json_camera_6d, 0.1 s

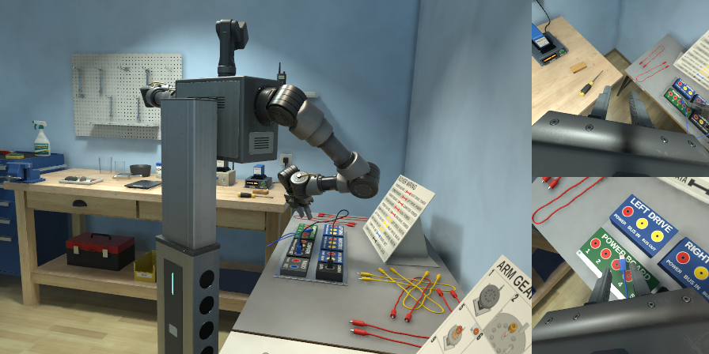R 166 161 1561, 35 79 51, 70 14 -70, 32. L -132 -232 1890, 63 67 40, 40 17 -90, 32. Base. Camera 513, 3 -99 -16
{"right": {"position": [0.166, 0.161, 1.561], "rotation": [0.623, -0.602, 0.499, 0.698, 0.140, -0.703], "gripper": 0.032}, "left": {"position": [-0.132, -0.232, 1.890], "rotation": [0.672, -0.722, 0.163, 0.396, 0.166, -0.903], "gripper": 0.032}, "base": [0.000, 0.000, 0.000]}

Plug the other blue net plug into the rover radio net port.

{"right": {"position": [0.167, 0.165, 1.561], "rotation": [0.623, -0.603, 0.499, 0.698, 0.141, -0.702], "gripper": 0.032}, "left": {"position": [-0.132, -0.232, 1.890], "rotation": [0.672, -0.722, 0.162, 0.396, 0.166, -0.903], "gripper": 0.032}, "base": [0.000, 0.000, 0.000]}
